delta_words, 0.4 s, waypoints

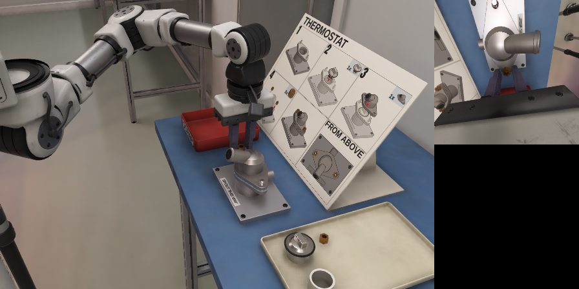R 54 482 669, -1 100 0, -92 -1 -40, 24. Camera 568, 0 58 81, 100 0 0

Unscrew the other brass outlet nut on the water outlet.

R near 1 cw 4 close 6
